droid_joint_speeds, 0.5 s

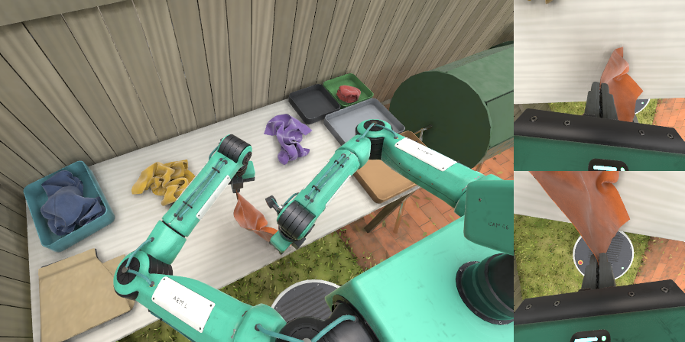R joints 70 0 -94 114 67 -97 93, 336 113 243, 7 -1 -100, 33 -94 3, 2. L joints 61 38 -66 106 68 -102 47, 557 177 264, 0 3 -100, -25 -97 -3, 2. Torso joints 806. Base. Camera 144 320 1067, 47 -25 -85, -44 -90 2

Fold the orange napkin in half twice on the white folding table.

[0.11, -0.22, 0.15, -0.18, 0.23, -0.07, 0.39, 1.00, 0.17, 0.01, -0.04, -0.10, 0.15, 0.01, 0.22, 0.99, -0.001, 0.000, 0.000, 0.000]
